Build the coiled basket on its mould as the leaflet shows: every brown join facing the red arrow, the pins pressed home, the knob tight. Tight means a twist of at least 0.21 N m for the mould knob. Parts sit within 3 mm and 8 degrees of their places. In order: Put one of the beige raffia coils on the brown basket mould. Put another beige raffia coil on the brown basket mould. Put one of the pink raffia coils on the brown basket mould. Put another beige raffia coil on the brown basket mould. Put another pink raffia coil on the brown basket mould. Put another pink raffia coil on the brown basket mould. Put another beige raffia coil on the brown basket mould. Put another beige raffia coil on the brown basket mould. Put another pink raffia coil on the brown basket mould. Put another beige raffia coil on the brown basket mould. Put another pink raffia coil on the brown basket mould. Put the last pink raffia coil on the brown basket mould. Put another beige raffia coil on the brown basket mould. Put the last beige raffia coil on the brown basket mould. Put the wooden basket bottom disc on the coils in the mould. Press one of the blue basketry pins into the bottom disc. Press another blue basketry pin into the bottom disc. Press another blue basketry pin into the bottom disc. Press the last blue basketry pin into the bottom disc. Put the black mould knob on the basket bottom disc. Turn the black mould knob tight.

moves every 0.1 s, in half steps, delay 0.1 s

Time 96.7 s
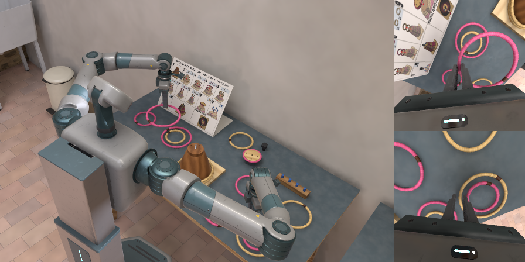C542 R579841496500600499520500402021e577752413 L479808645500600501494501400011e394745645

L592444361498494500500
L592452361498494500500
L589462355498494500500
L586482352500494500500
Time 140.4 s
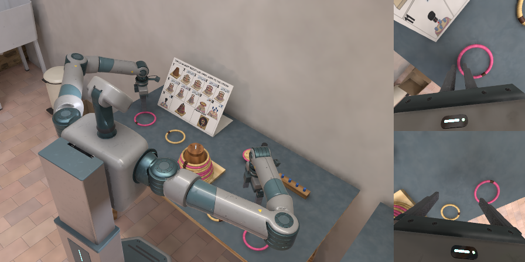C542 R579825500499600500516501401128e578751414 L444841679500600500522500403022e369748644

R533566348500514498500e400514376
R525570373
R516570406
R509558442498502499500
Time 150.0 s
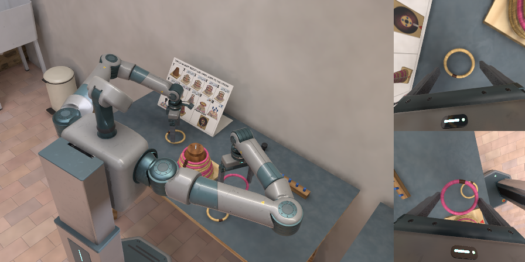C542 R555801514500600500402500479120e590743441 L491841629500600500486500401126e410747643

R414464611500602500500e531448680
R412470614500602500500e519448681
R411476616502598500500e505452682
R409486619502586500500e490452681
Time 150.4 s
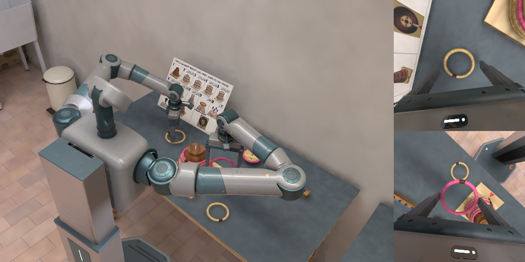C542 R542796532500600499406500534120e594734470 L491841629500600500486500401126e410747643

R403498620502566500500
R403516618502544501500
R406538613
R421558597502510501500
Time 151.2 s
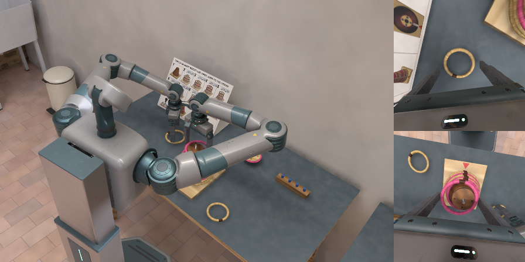C542 R518808564500600500426500567120e585736514 L490841629500600500486500401126e410747643

R495534505
R498516500
hold
hold
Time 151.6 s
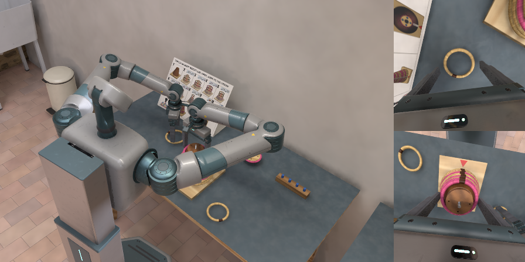C542 R517813565500600500426500567120e585738515 L490841629500600500486500401126e410747643

hold
R500500500500500500514 L500508498
L500516498
L500530498
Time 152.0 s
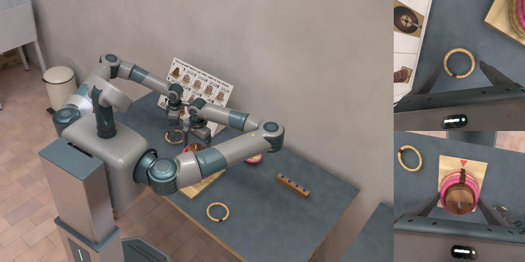C542 R517814565500600500426500567128e585738515 L490841629500600500486500401126e410748643

L498538499e512518499
L498536499e512520497
L500526498
R498490499 L500514498
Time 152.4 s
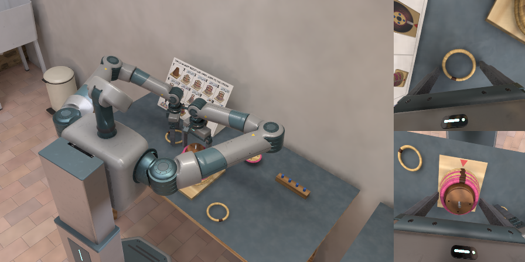C542 R517814565500600500426500567128e585738515 L491847629500600500486500401126e412751643

R500478498 L500506498500502500460
R506456499 L500502498500500500460
R521440501 L498500499500500500460
R558440509500496500500 L498500500500500500490
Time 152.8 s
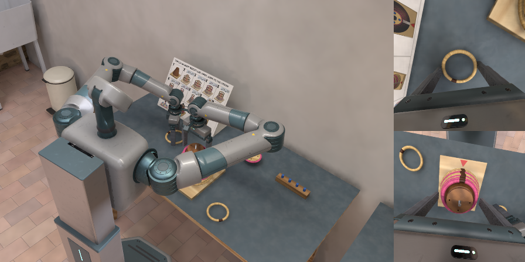C542 R518810565500600500426500567128e585735514 L491849629500600500486500401111e412751643

R599452517500490500460 L498498500500500500490
R637476523500474500460 L500490500500500500490
R660500523500458500460e529522417 L501476498
R672520520500442500460e525530424 L504450493500498500500
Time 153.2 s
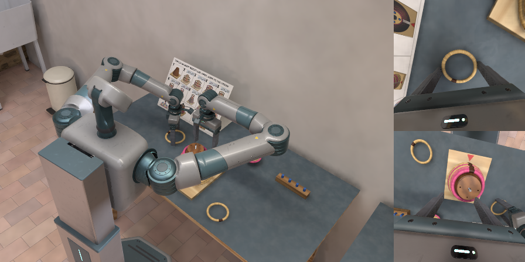C542 R534803569499600500420499561074e590736502 L491848629500600500486500401111e412751643

R676534515501430498460e521534431 L505422486500494500500
R671546502501422498474 L511392471500482500500
R658558481501418498500 L517370451500466500500
R624568441501416498500 L527358424500446500500
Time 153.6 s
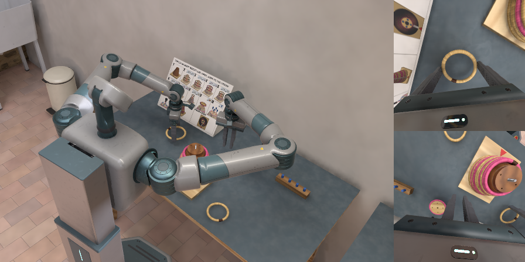C542 R561808571499600500404499527022e593741490 L492835627500600500491500400111e412742642

R581572402501416498500 L533358399500430500500e549408474
R524570371501416498500 L540366383498420500500e565404464
R477562353501418498500 L544372376498414500500e574406456
R443554347501418498500 L547378371498412500500
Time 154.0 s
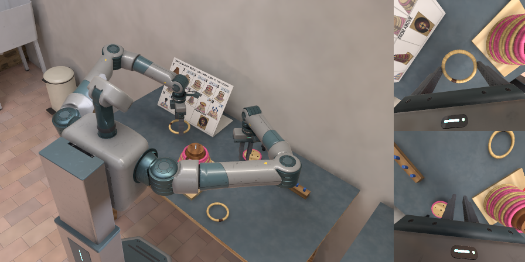C542 R574819559499600500401499486022e595747476 L498816614501600501524500403111e417730639

R422548346500422500500 L548382367498412500500
R415550352500432500500e483520387 L549390363498412500500
R413554360498446500500e482518397 L550406358498412500500
R422560381498464500500e482518418 L554444357500414500500
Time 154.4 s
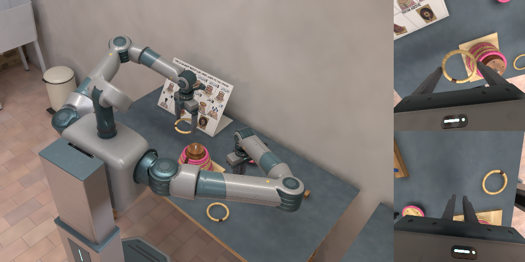C542 R563829532501600501419501442022e593751451 L507795590500600500571500430111e434711627

R433560403499478502500 L555488361500416500500
R454552435 L545546388500428500500
R472540461 L531590423498444500500
R485524481 L514606457498464499500
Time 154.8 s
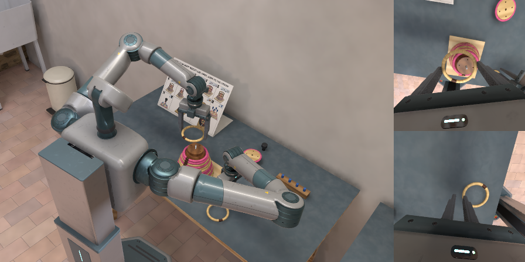C542 R553838516500600500427500432022e590754442 L516794569499600501594501467111e449707615

L503598479
L498570490500492498500
L497544495
L497522497
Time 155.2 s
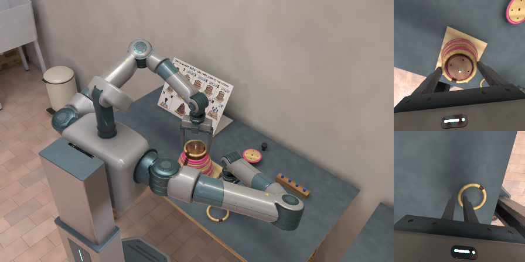C542 R552840515500600500427500432022e590755442 L517809566500600500598500479111e453714615

hold
hold
hold
hold
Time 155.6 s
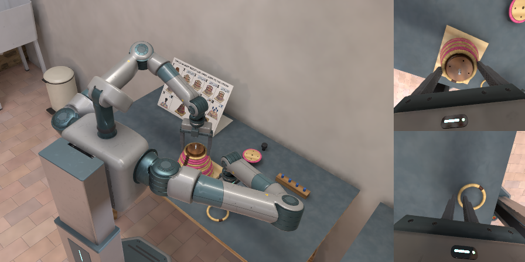C542 R552841515499600500427500432022e590755441 L517811565500600500598500479111e454714615

R496508501 L496498499500500500514
R494518501 L498498499500500500508
R492532502
R495538503 L498498500
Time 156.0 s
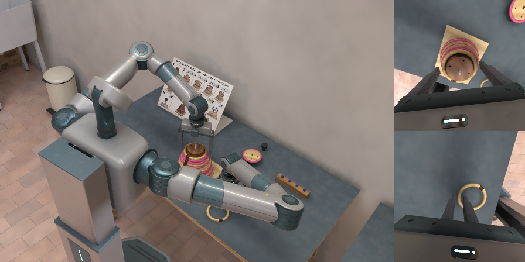C542 R552842515499600500427500432022e590755442 L517811565500600500598500479125e454714615

R497536503
R499526502 L496496499
R498516500 L496490499
R498506500500500498478 L494478499
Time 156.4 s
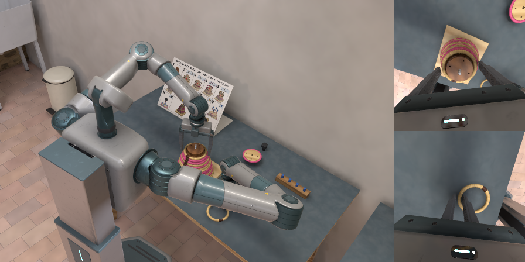C542 R552848516499600500427499432022e591758444 L517811565500600500598500479119e454714615

L487458507
L476440520
L449434545
L420436569
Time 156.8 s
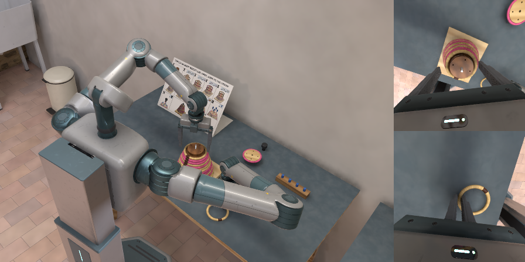C542 R552849516500600500427500432012e591758445 L515804567500600500598500479119e451711615

R499488502 L395444593e375464561
R501472506 L379452605
R507446513500502500500 L370456611
R512420518500506500500 L367460614
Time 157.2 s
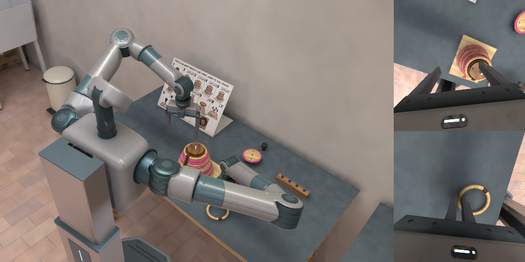C542 R552845517500600500427500432012e591757444 L497795584500600500598499479119e426704627

R513390530500516500500 L369464614
R512364540500530500500 L378472608
R508346558500546500500 L398480590
R501338574500558500500e516432574 L420488569
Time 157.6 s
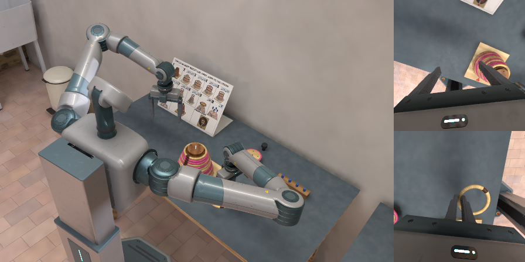C542 R555826523500600500418500443012e592751447 L477790602501600499598499479119e400705635

R490342589500566500500e517424603 L449496543
R479352600500570500500e513418622 L471500524
R454374610498574500500
R431398615500574500500
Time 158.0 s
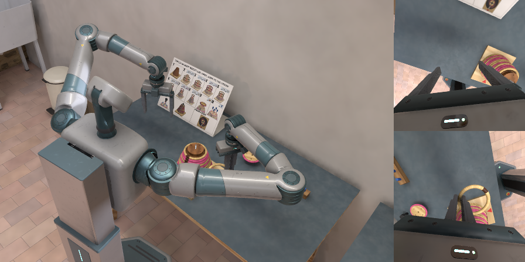C542 R553805536500600501404500473012e594742458 L471790607500600499598500479119e393706636

R405432619500568500500
R388464617500562500500e474446681
R392504600500548500500
R411536575502534500500
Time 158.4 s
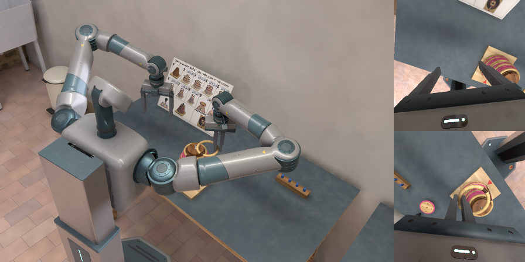C542 R537794557500600499401500513012e591730492 L471790607500600500598500479119e392706636

R441554545
R464558521
R483546506
R492528500
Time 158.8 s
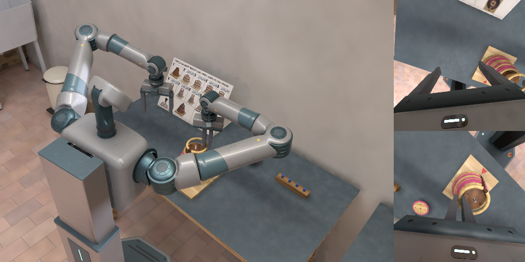C542 R529803562500600500402500521012e589733503 L471790607500600500598500479119e392706636

hold
R498504500
hold
hold
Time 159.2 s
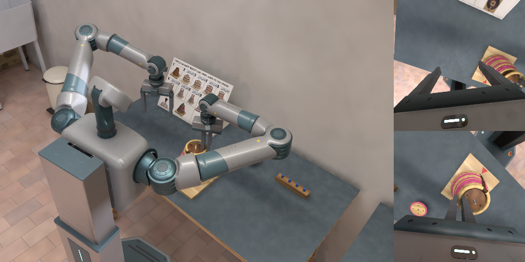C542 R529805563500600501402500521012e589734503 L471790607500600500598500479119e392706636

hold
R498498499500500500515
R498498499500500500504
R498496499
R498486499
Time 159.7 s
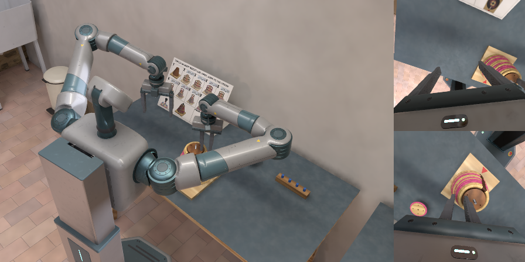C542 R529805563500600500402500521026e589734503 L471790607500600500598500479119e392706636

R498476499
R498464499
R502460501
R521468511
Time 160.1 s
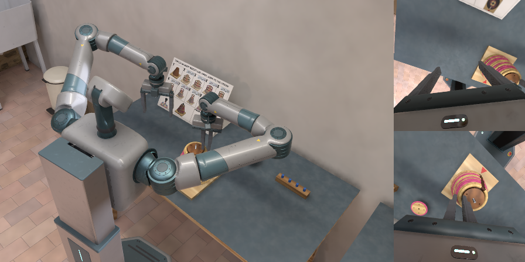C542 R529802563500600500402500521016e589733503 L471790607500600500598500479119e392706636

R547488524
R581516538500502500500
R613542549500504500540e511532477
R632564555500506500540
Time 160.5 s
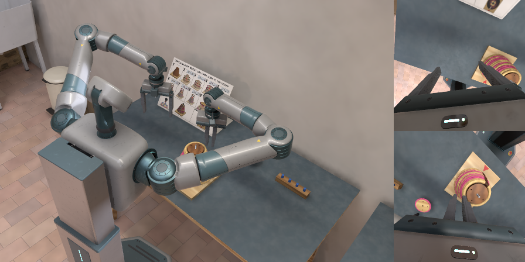C542 R535799566500600500402500521016e589733501 L471790607500600500598500479119e392706636

R643574556500506498540
R645580556500508498540
R645582558501510498540
R644586562501510498528
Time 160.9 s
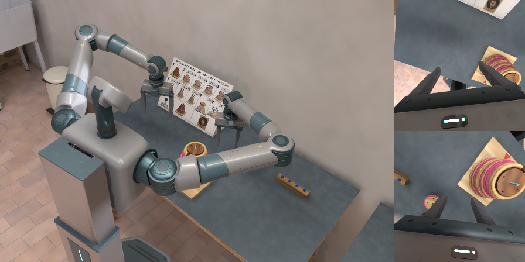C542 R557810575499600499403499524088e591740498 L471790607500600500598500479119e392706636

R639586565501508498500
R624580561e488540546
R605570551
R576556535503502495500
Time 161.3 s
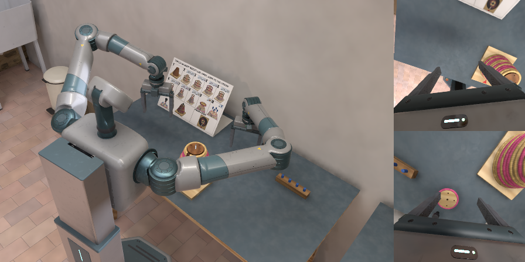C542 R581825587498600499404499529116e590749504 L471790607500600500598500479119e392706636

R550542521
R525524510
hold
hold
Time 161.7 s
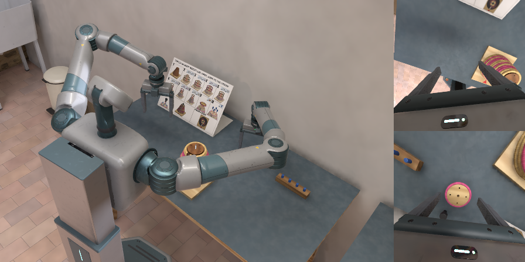C542 R589832590499600499404500529116e589751506 L471790607500600500598500479119e392706636

hold
R500498500
hold
R498502500
R498512500
R496524501
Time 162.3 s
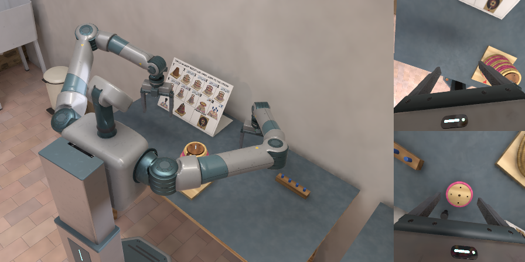C542 R590833591500600500404500529116e589752506 L471790607500600500598500479119e392706636

R498536500
R498538500
R498532500
R498520500
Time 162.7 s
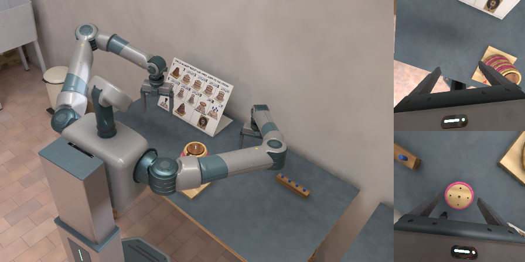C542 R590838591500600500404500529116e589754507 L471790607500600500598500479119e392706636

hold
R498502499500500500460
R497500497500500500460
R497500497500500500460
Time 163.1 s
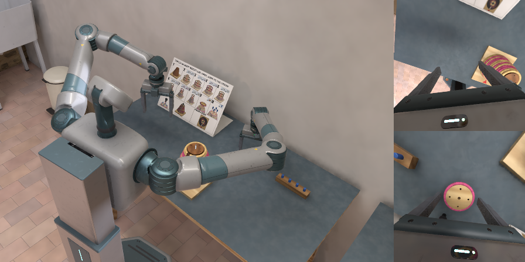C542 R590841591500600500404500529101e589756507 L471790607500600500598500479119e392706636

R497500497500500500490
R498500499500500500490
R498500499500500500490
R498498499
R499496496
R495484495
R490462492
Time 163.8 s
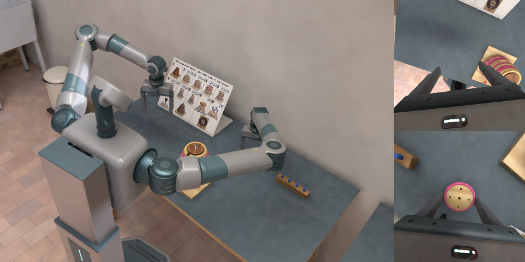C542 R590841591500600500404500529097e589756507 L471790607500600500598500479119e392706636

R472434488500496500500
R446412482500488500500
R416398477500472500500
R390392469500454500500
